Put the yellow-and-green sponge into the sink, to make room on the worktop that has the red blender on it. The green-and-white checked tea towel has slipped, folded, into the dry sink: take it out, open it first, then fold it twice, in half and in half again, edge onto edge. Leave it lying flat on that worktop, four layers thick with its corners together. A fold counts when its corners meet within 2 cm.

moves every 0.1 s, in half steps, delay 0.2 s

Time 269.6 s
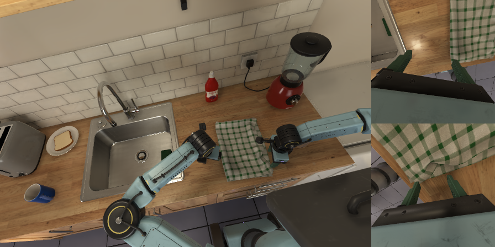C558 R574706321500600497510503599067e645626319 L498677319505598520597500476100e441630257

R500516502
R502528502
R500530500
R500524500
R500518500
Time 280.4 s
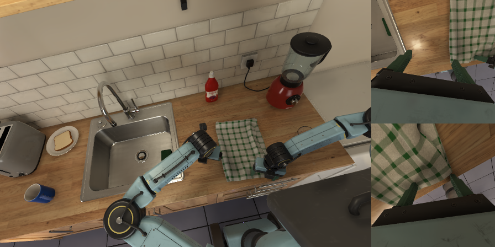C558 R562714302495599488597502476083e632629321 L499678318504598520597501476100e441630257

R490512502
R498512500
hold
hold
hold
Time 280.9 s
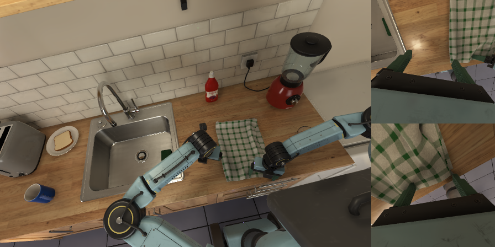C558 R561714303495599487597502476093e631629321 L499678318504598520597501476100e441630257

hold
R498502500e498492498
R500492500e500488496
R500480500e506486496
R500470502e510486496
R502460512504498500500
R507454530508496498500
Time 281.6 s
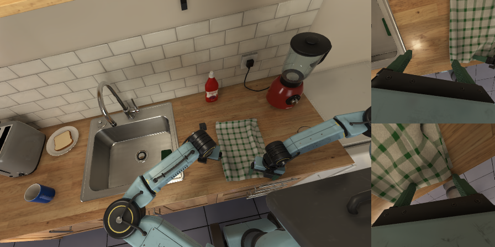C558 R561712303494599487597503476093e632627321 L498678319505598520597500476100e441630257

R513458556512494494500
R517466572514490492500
R515474566514490494500
R511480550512494496500
R507488528
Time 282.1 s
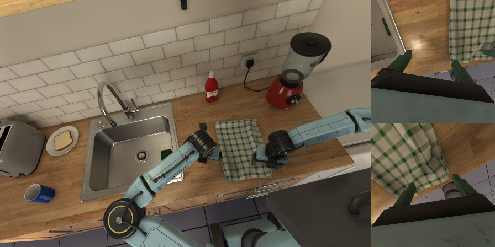C558 R563702311497600493598502480093e635621319 L499678319504598520597500476100e441630257

R502496510502498498500
hold
hold
R514510490500496498460
R528520479500490498460
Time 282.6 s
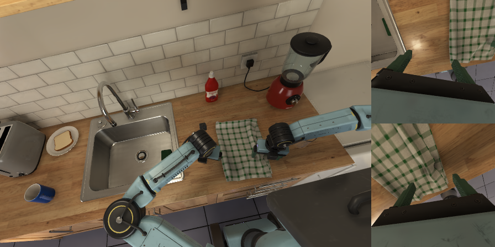C558 R565699320500600500599500485093e636620318 L499678319504598520597500476100e441630257

R541528471500486496460
R549532467500484494460e528504497
R545536465500484494460e522504498
R537536469500486496500e516508500
R528532475498488496500e510510502
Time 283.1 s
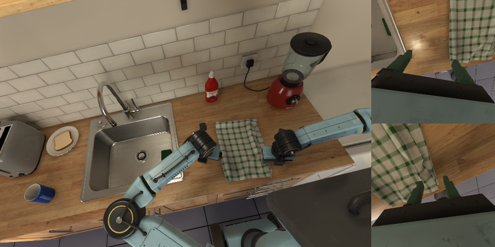C558 R572703316503600500600497493049e641621318 L499678319505598520597500476100e441630257

R520528482498492498500
R510524490
R504518496
R500516498
R500514498
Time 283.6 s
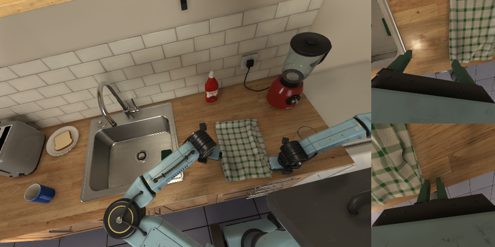C558 R580713309506600500600494503016e643624318 L499678319505598520597500476100e441630257

R500508500
hold
hold
R500506502
R500510502
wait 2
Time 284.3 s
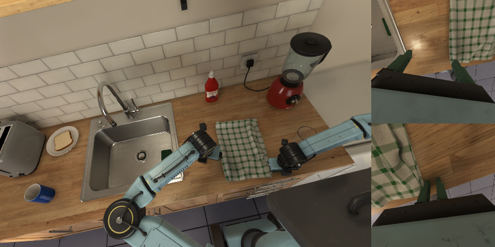C558 R580715308505600500600495503016e643626319 L499678318504598520597501476100e441630257

R498508500
R496506500
R492506500
R488506498
R486506496
R484506494
R486506496
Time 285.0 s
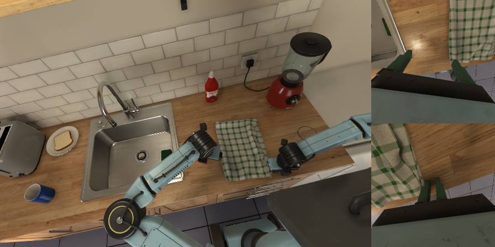C558 R580715308506600500600494503014e642626319 L499678318504598520597501476100e441630257

hold
hold
R490506496
R486504494
R486504494
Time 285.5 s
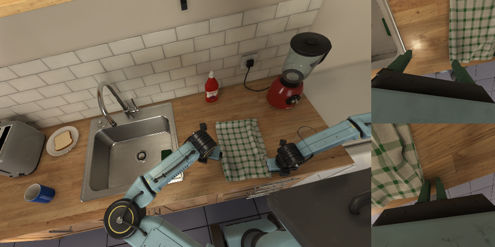C558 R579715308506600500600494503014e640626319 L499678319504598520597501476100e441630257

R490504496
R492504496
hold
hold
hold
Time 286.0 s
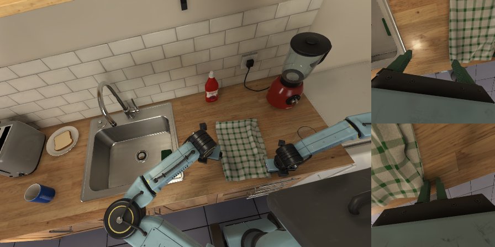C558 R577715308506600500600494503015e639626319 L499678319504598520597501476100e441630257

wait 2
R500502500
R506498500
R512494502
R518488506
R524470512
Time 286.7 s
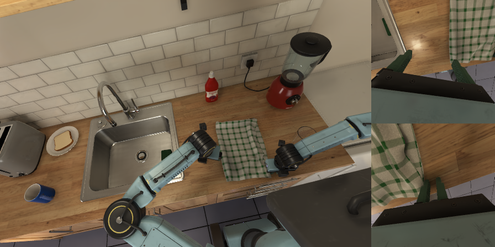C558 R577715307506600500600494503016e640626319 L499678319504598520597500476100e441630257

R526456513
R518470510
R506490504
hold
hold
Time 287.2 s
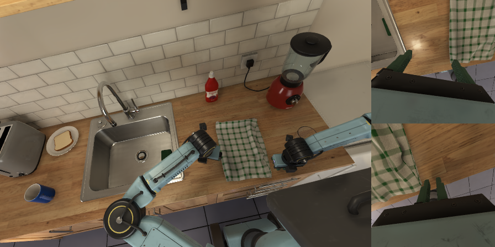C558 R583708310505600500600495503016e648622317 L499677319504598520597500476100e441630257

R490508496504500500500e480490502
R480514490508500500500e464494507
R476516490508500500500e464502509
R480518492506500500500e470506509
R488518496e478506506
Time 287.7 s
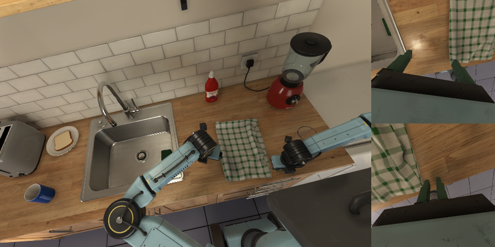C558 R581709309506600503600494503016e644621317 L499677319504598520597501476100e441630257

R496516498
hold
R500502500
R498500500
hold
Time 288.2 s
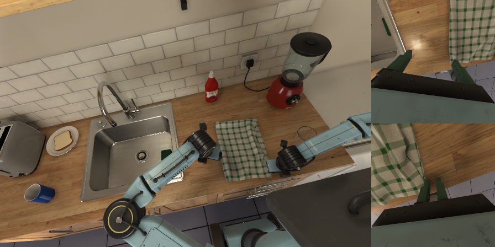C558 R578713308506600505600494503016e639623319 L498678319504598520597500476100e441630257

R500502500
R500506502
R500510502
R500510502
R500510502
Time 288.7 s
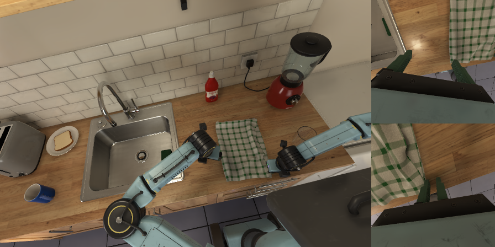C558 R578714308506600505600494503016e639623319 L499678319504598520597500476100e441630257

hold
hold
R502510498
R502510494
R502510492
R502510490
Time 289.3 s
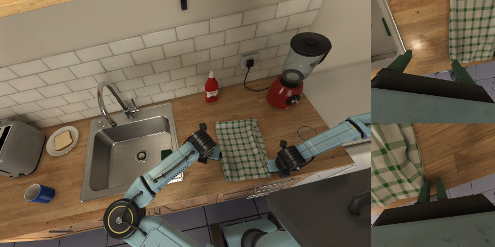C558 R578714308505600505600495503016e639624319 L499678318504598520597500476100e441630257

R502510490
R502510490
hold
hold
hold
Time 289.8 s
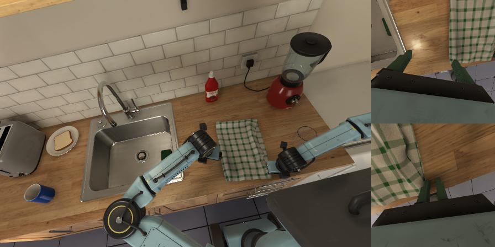C558 R578714307505600506600495503016e639624319 L499678319504598520597500476100e441630257

R502504498
R502498500
R504492502
R506484502
R514478506
R520478510
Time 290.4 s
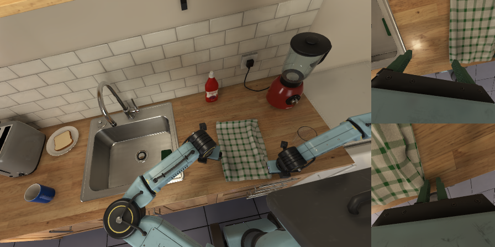C558 R578713307506600505600494503016e639623319 L498678319505598520597500476100e441630257

R516486508
hold
hold
hold
R494498498498506502540
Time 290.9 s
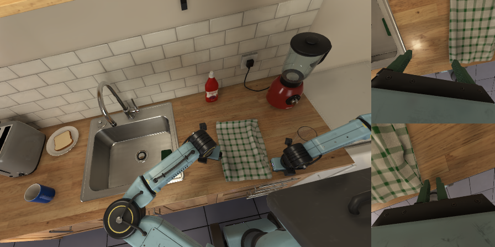C558 R581709308506600505600494503016e644621317 L499678319505598520597500476100e441630257

R486496494494512504540
R478494488492518506539
R472492485490522506500
R466494485488524508500e484500502
R458496483486526510500e482504504
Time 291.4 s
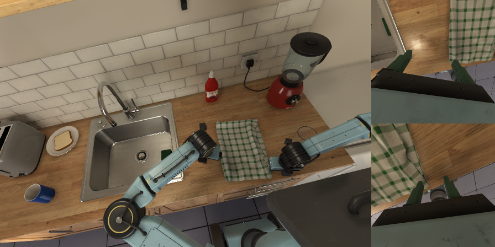C558 R578709307503600501600497495050e643622318 L498678319504598520597500476100e441630257

R454500481488526508500
R452506483490524508500
R458508485492518506500
R468506489492514506500
R484502494
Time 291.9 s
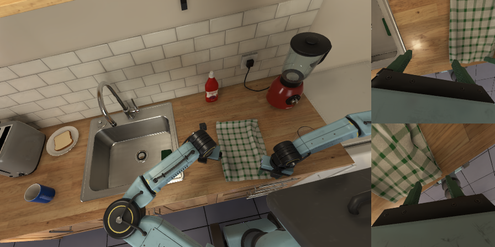C558 R567708302495599491596502472060e637624319 L498678319504598520597500476100e441630257

hold
R500500500
hold
R500504500
R502514498
R502522498
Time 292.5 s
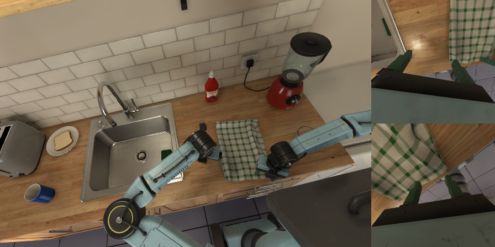C558 R563709301492599488594503466060e635625320 L498678319504598520597500476100e441630257

R502522498
R502518500
R500518500
R500516500
R500512500500500500497
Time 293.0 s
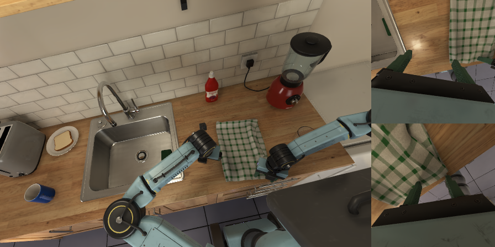C558 R563714300492599488594503466060e634628321 L499678319504598520597500476100e441630257

R500512500500500500490
hold
R502512500500500500509
hold
hold
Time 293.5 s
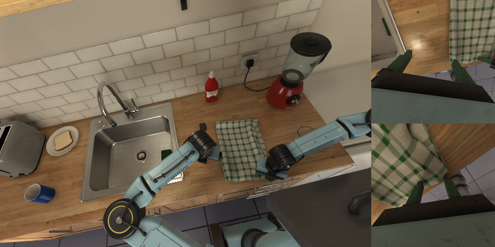C558 R563714301492599489594504466051e634628321 L499678318504598520597500476100e441630257

hold
R498512500498500500511
R494512502
hold
hold
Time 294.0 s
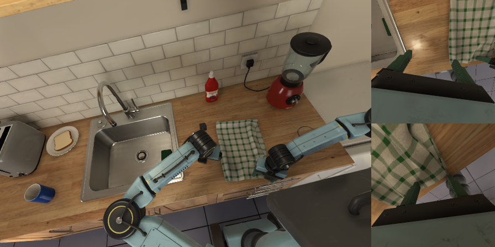C558 R562714301492599488594503466070e634629321 L498678318504598520597500476100e441630257

hold
R494512502500500502506
R492512502
R494512502
hold
hold
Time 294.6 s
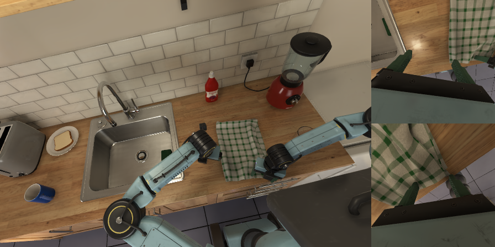C558 R561714301493599488594503466076e632629321 L499678318504598520597501476100e441630257

hold
R498512500
R496512500500500502507
R494512502
R494512502
hold
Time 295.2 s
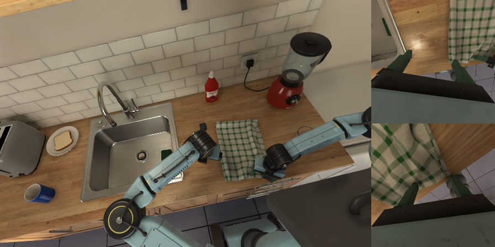C558 R561714301493599488594503466082e632629321 L499678318504598520597501476100e441630257

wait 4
R498504500
R498494500
R498486500
R500478498
R502470498e508478494
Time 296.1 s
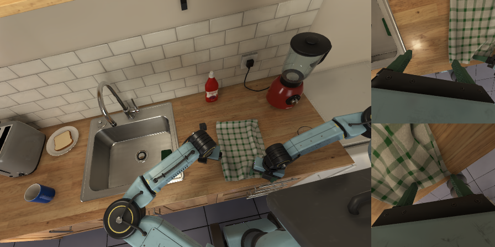C558 R560714302493599488594503466083e632629321 L498678319505598520597500476100e441630257

R500466500e506474492
R500478502
R500492500
hold
hold
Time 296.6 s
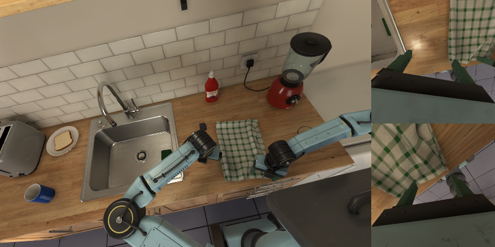C558 R560707301492599488594504466083e633624320 L499678319505598520597500476100e441630257

R502500500500492500460
R504500502500484500460
R508500502500478500460
R510498500500472498461
R510498500500468498500
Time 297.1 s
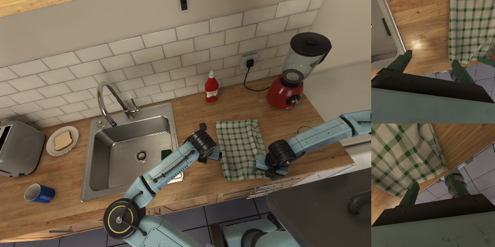C558 R561707301493599488596504471066e634625320 L498678319504598520597500476100e441630257

R510498500500464498500
R512498502502464498500
R512498502502464500500
R512498500500464500500
R512498500500464498500
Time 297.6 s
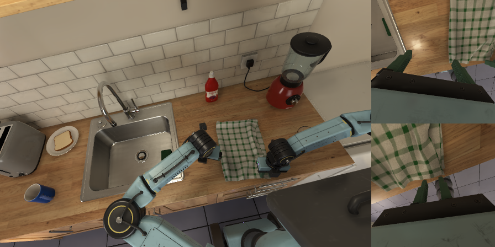C558 R563706302497599486600503498027e635626320 L499678319504598520597500476100e441630257

R510500502500464498500e498498500
R510500502500464498500
R510500502502464498500
R510502502502464498500
R508504502500464498500
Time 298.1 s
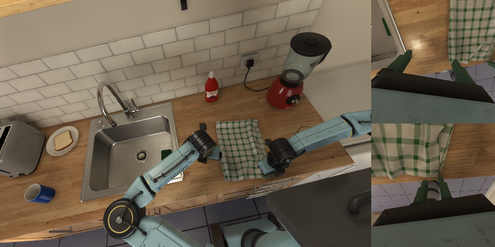C558 R567706302503599487594502535027e635627320 L498678319505598520597500476100e441630257

R508504502500464500500
R508504502502464500500
R510504502502464498500
R508506500500464498500
R506506500500464498500
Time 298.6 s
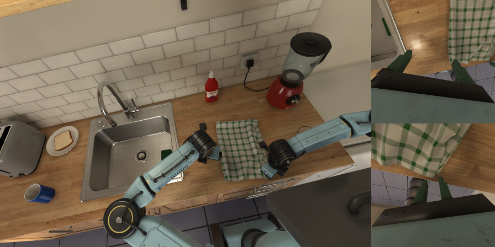C558 R569706302508599490576501565027e635629321 L499678319504598520597500476100e441630257

R506508502500464498500e494498500
R506508502500464500500
R506506502502464500500
R506506502502466498500 L500500500
R506508502500466498500
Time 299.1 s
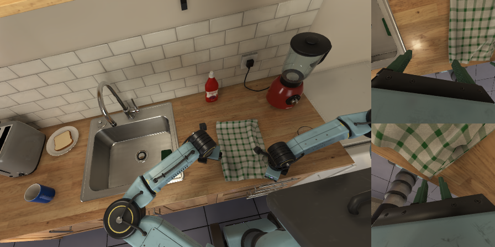C558 R571708303512599493549500587027e634629321 L498678319505598520597500476100e441630257

R506508502500468498500
R504506502502476500500
R502504500500482500500
R502502500
R502500500500498500500
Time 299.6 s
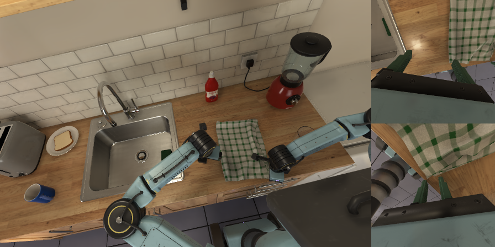C558 R573710303514599498521499598027e634631321 L498678319504598520597500476100e441630257

hold
hold
R498510502
R498520502
R500520500
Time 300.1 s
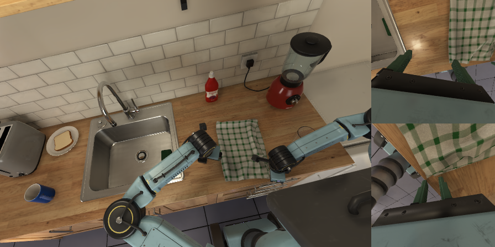C558 R573710303514599498517499598027e634631321 L498678319504598520597500476100e441630257

R500516500
R498514500
R498512500
hold
R500510500
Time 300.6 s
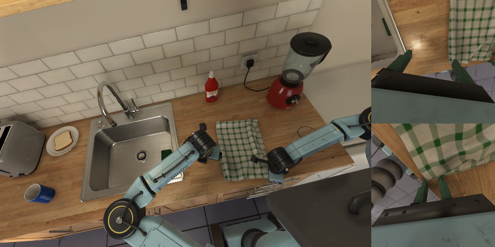C558 R573714303514599498517499598027e633634322 L498678319504598520597500476100e441630257

hold
hold
R500510498500500500493
R498510494
hold
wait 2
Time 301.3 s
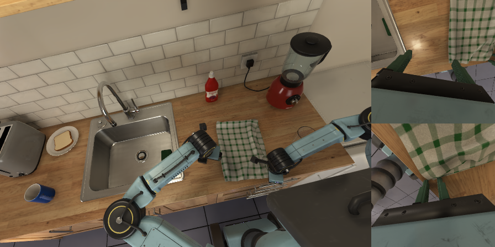C558 R572714303514599499518498598021e632633322 L498678318504598520597500476100e441630257

hold
hold
R500510492498500500490
R500510488
R500510490
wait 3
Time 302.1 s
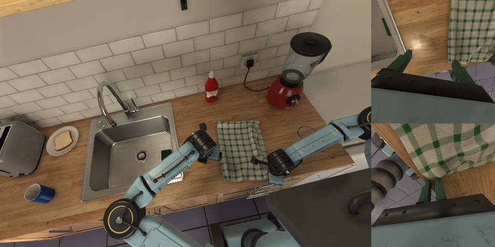C558 R572714302514599500518498598012e632633322 L498678319504598520597500476100e441630257

hold
R500504496
R500498498
R502490500e502488498
R508480504
R532472511500500500503
R554472517
R542482513
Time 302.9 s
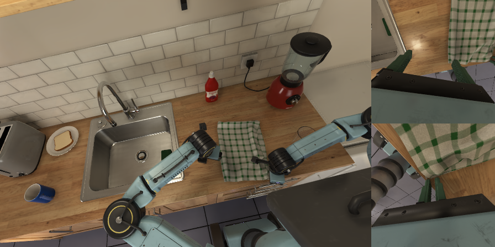C558 R573712302514599499518499598011e633631322 L498678319505598520597500476100e441629257

hold
hold
hold
hold
hold
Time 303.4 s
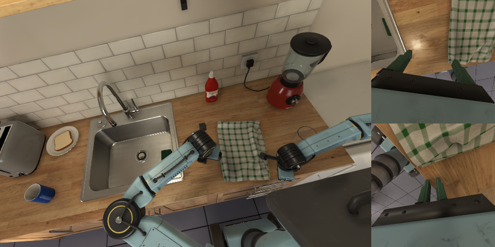C558 R580708305514599499518499598014e642629320 L498678319505598520597500476100e441630257

hold
R500496504500504504540
R502492506502510510540
R502488508504516518540
R500484512506518522540
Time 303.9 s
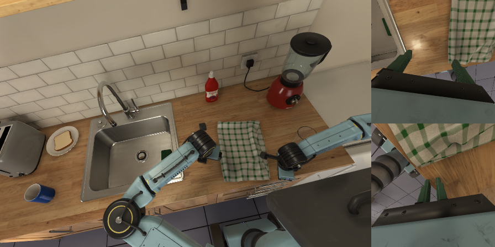C558 R580708305512599499520499598022e643629320 L498678319505598520597500476100e441630257

R500482514506520524540
R502482512506520522532
R502486510504516518500
R500490506504512514500
R500496504502508508500
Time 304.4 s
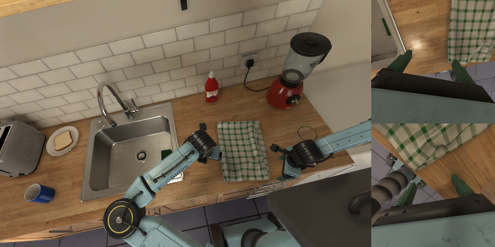C558 R581703308492600504537499593090e656629316 L498678319505598520597500476100e441630257

Re504494496
R500500500
hold
R498500502500500500460
R496500508500506500460
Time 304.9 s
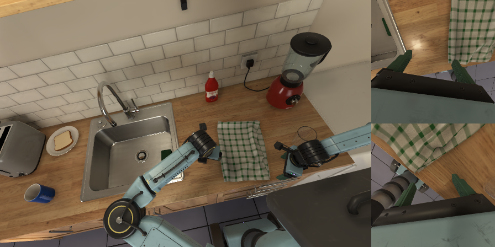C558 R581703309488599506541500591090e660629315 L498678319505598520597500476100e441630257

R492498514498512500460
R488498520498520498470
R485498526498526498500
R481498532496532498500
R481498534496534498500
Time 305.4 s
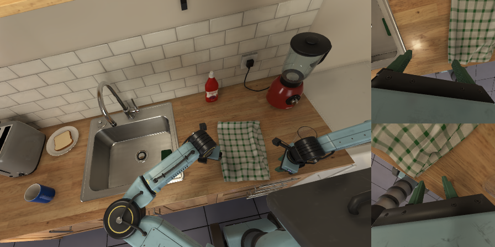C558 R579702312489599506551500586042e658629315 L498678319504598520597501476100e441630257

R481498534496534496500
R479498534496534496500
R479498534496534498500
R481498534498534498500e472494507
R481498534498534498500e470494507
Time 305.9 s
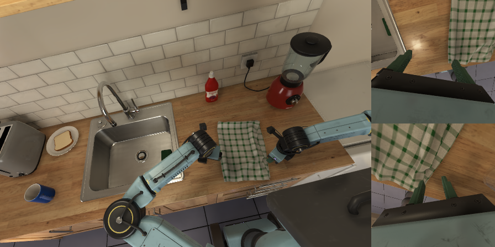C558 R573702322494600505576502565042e650629318 L498678319504598520597501476100e441630257

R479500532496534498500e468498507
R477504534496534498500
R473506541498534498500
R473508541498534498500
R473508537496532498500
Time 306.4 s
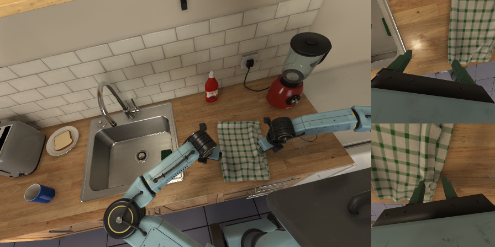C558 R567702331497600503593501537042e642629320 L498678319504598520597501476100e441630257

R475508534496530498500
R477508530498528498500
R482506524498524498500
R488504518500518498500
R492502510
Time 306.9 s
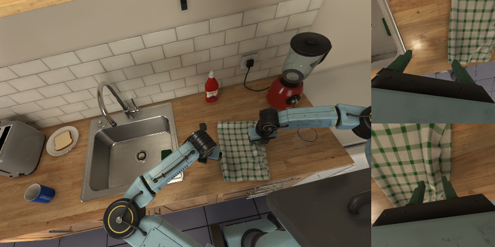C558 R560704341500600500600500509042e631631322 L498678319504598520597501476100e441630257

R498502504500502500500
R500500500
hold
R500502500
R498516500
R496532500
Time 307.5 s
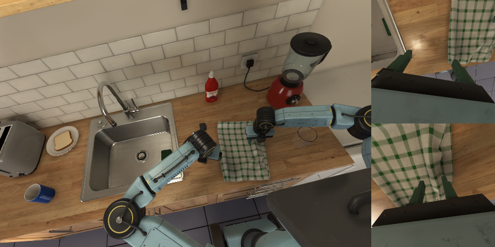C558 R559705342501600500600499503042e628632322 L498678319504598520597500476100e441630257

R496536500
R498532500
R500524500
R500520500
R500516500
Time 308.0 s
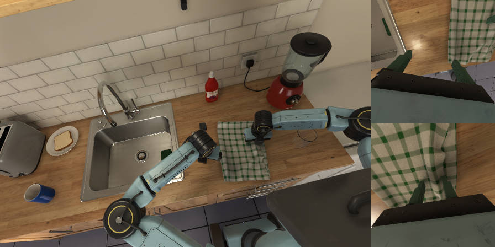C558 R558711342501600500600499504042e627636323 L498678319504598520597500476100e441630257

R500514500
hold
R500510500
hold
hold
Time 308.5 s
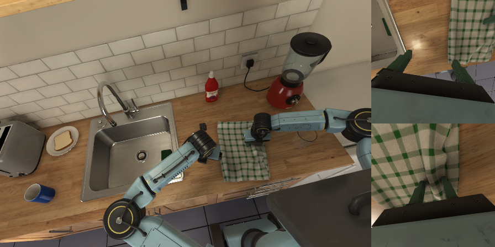C558 R558714342501600500600499503042e627638323 L498678318504598520597501476100e441630257

hold
R506510500500500500512e502498500
R512510500e508496500
hold
hold
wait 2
